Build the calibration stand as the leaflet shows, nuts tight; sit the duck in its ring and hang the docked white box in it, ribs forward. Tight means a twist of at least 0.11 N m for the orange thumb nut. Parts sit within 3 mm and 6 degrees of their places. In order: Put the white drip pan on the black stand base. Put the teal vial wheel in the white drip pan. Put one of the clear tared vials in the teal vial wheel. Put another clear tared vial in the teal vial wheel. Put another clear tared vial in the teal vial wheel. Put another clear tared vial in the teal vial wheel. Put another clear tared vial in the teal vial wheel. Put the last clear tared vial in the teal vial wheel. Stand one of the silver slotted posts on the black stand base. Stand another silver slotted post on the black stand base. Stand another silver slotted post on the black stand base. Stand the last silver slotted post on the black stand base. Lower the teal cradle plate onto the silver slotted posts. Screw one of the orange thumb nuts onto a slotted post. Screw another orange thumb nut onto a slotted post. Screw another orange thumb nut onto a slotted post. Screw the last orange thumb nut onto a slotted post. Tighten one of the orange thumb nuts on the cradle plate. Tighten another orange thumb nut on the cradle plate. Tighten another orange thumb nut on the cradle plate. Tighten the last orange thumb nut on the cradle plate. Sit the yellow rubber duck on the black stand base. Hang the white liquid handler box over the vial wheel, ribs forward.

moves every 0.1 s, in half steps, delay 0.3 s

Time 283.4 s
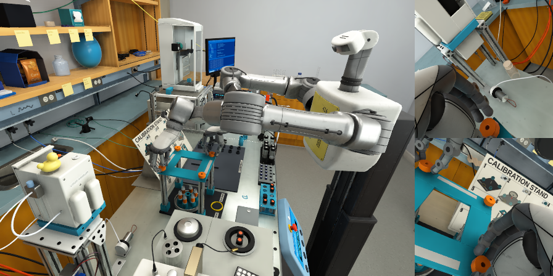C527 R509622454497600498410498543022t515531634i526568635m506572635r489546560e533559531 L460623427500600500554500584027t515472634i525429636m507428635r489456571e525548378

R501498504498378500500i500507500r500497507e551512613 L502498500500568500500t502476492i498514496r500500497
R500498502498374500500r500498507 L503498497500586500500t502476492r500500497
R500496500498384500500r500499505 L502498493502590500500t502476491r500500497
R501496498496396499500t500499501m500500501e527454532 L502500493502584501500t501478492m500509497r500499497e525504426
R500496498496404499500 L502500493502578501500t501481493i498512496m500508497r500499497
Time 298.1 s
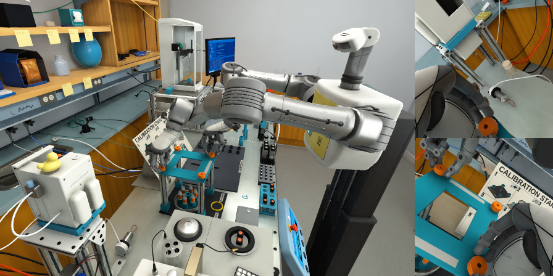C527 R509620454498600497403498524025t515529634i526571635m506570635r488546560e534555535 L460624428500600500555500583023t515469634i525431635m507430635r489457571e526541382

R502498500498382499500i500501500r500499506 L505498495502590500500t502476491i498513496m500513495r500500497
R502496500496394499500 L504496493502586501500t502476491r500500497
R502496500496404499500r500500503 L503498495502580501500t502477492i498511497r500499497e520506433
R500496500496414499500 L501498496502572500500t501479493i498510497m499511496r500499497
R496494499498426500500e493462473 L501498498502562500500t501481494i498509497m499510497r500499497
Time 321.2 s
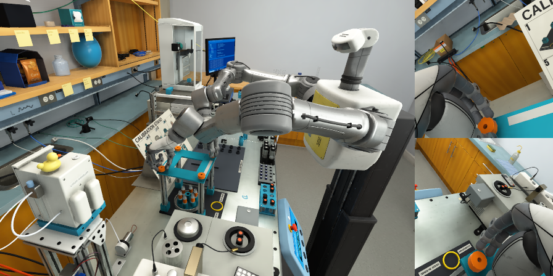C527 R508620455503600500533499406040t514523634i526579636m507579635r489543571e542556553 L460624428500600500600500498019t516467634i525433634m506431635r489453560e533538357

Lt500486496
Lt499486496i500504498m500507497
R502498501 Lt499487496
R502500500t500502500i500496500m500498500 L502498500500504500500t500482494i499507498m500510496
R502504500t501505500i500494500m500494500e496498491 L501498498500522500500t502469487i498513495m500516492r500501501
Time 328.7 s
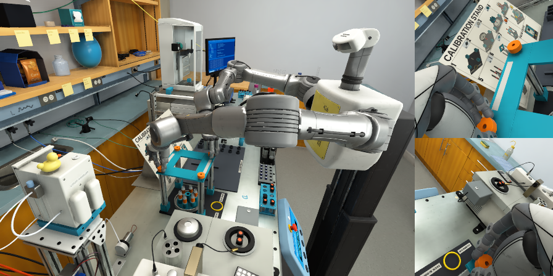C527 R510622454505600499517498402013t516536633i526561634m506571635r489545563e542555554 L460624427500600500549500413017t516466633i525434634m505432635r489454560e534542351

R498502500500504500500t500514496i498496499m500490497 L502498500500510500500t497467486
R498502500500510500500t500501500i500499500m500499500r500499501 L501498498500528500500t497467486
R498502500500512500500t500500499i500501500m501500500 L503498497500544500500t497467486
Rt500500499m501500500 L503498497500550500500t496467486
R498496500502500500500t500500499i499501500m500500499 L501498498500544500500t496467485i498518493e481544523
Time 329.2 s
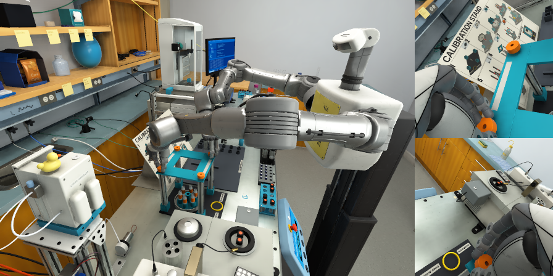C527 R510622454505600498516498401015t516536633i527561634m506572636r489546561e542554554 L460624427500600500545500411017t516466633i525434634m505432635r489454560e534543351

R500488500502488500500t500499500i499502500m500501500 Lt496468486i498515494m501521490
R500486498500480500500t499496500i500505500m500504500 L500498500500510498500t496469486i498513495m501523489
R499490496500474500500t499491501i500513500m500507500r500499504 L502498500t495469486
R501496498500478500500t498490501i500516500m500507500r500499506 Lt495469486i498512495m502522489
R501498498500488500500i499510501m501503500r500499506 Lt495470487m503522489
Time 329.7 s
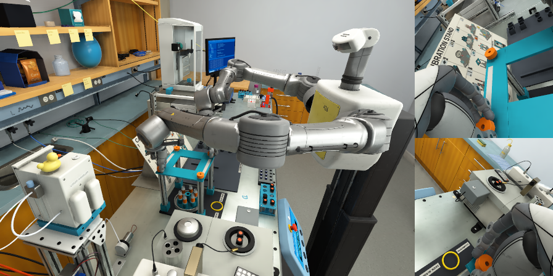C527 R509621455505600499517498402020t516534633i527564635m506574635r489545562e543554554 L460624427500600500517500401015t516464633i526437633m504431635r489454560e532553352

R502498500500496500500m501499500r500500505 Lt494470487i498511496
Lt494470487i497510496
Rm500498500r500500502 Lt494471487
Ri500499500 Lt493472488m502522489
R502500501t500501500m500498500r500500501 Lt496478492i498508497m502519492
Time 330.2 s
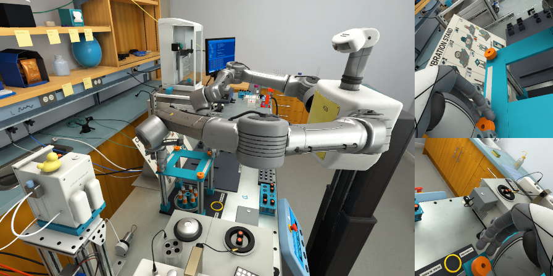C527 R509620454505600499529498404041t514523634i526579635m507580635r489543570e541556552 L461624427501600500516500401015t516464633i526438633m504430635r489454560e532553352

R502504501t501504500i500495500m500495500 Lt497491497i500503499m500507497
R502508501t501508501i500492500m500492500 Lt500499500i500499500m498500500
R502508500t502510501i500490500m500491500 Lt500500499
Rt502510500i500495500m500495500 L500496500i500499500m499500500
R502502501t501504500i500495500m500500499 L500488500t500500499m500500499
R502502501t500506498i499497499m500495498 L500480502t500501500i500498500m500498500
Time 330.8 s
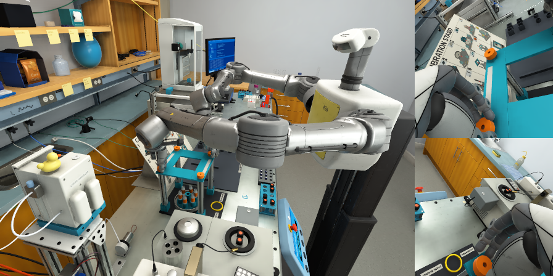C527 R509621454505600499529498404031t515527634i526574635m507574636r489543571e541557552 L461624427501600500516500401017t516466633i526437633m504429636r489454560e532553353

R502502501t502522492i498490496m499487495r500500497 L500474502t499507500i499493500m501494499r500501503
R502502500500502500500t504536483i497483493m499480491 L502476501t498510501i500487501m502492500r500501506
R502500500500518500500t505539481i497482493m499478490r500500497e503488503 L504484499i500490501m502495500r500503507
R502500500500538502500t505540480i497481492m499477489r500500497 Li500495501m502499500r500501506
R500500502500552502500t504539480r500500497 Lr500501505
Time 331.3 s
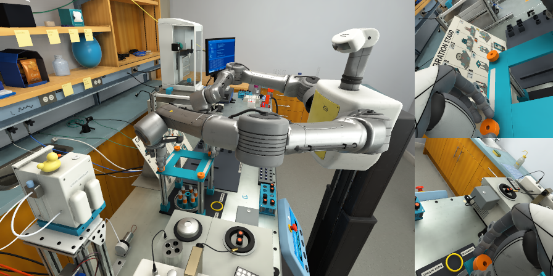C527 R509622454505600499529498404018t516534634i525566635m507570635r489544571e541557552 L460622427501600500515500401025t515469633i526432634m504426635r489454561e532552353

R500500502500554500500t504537482i497484494m496478490r500500497 Lr500500503
R502498500498536500500t503530487i497490496m495483493r500501497e510470508
R501498498498516500500t503527489i498492497m496484494r500501497 Lr500500501
Rt502526490i498493498r500501497
Rt502526490m499484494
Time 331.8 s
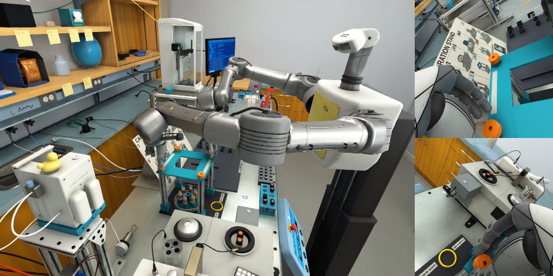C527 R509622455504600499498499400016t516535634i526563634m510570635r489544565e544550556 L460620427501600500515500401040t514478634i526422635m506421635r489457570e532551353

R500498500500504502500t502526490r500501498
R500500500500518502500t502526490
R500500500500536500500t502526490i499492497r500502499
R500500500500548500500t502526490
R500500500500548500500t502526490
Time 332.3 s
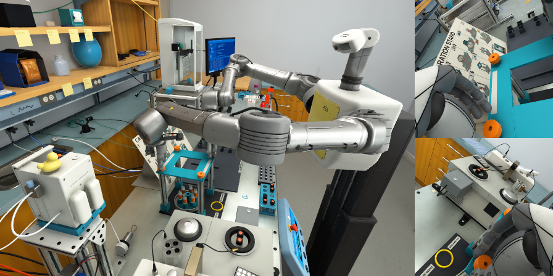C527 R510622454504600498491498400017t516534634i525564635m507570635r489545561e545547557 L460620427501600500515500401040t514478634i526422635m506421635r489457571e532551353

R502498500500534500500t502527489m499483493
R500500500t502527490i499494498
Rt502527490i499495499m499480492
Rt502528489i499495498
Rt501523492i499496499m499484494
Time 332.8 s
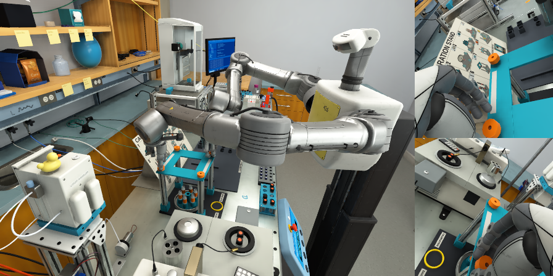C527 R510622454503600497460498408014t516536633i525561633m507571636r489547560e547547559 L460620427501600500515500401040t514478634i526422635m506421635r489457571e532551353

R497500503500506500500t500509497i500499499m499494498
R497500503500512500500t500499500i500501500m499500500
Rm500501500
R497498503502502501500i500501500
R497492505502480501500t500500499i500501500m500501500
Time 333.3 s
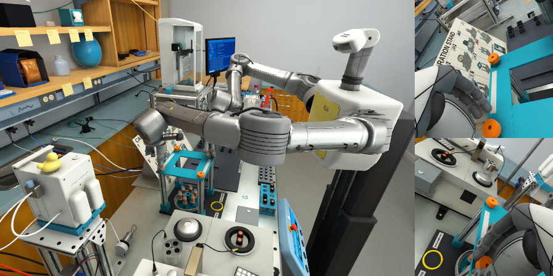C527 R510622454503600496456498410015t516535634i525561634m507571636r489547560e547548559 L460620427501600500515500401040t514478634i526422635m506421635r489457571e532551353

R497484505502458500500t500499499i500503500m500502499 L502498501
R495484503500442500500t499494499i500509500m499506499r500499503e491468473
R498490499500434500500t498489500i500514500m499509499r500499505e481528480
R503498497500430500500t498491501i499515501m500506500r500499506
R505498497500428498500t499496501i500507501m500501500r500499506
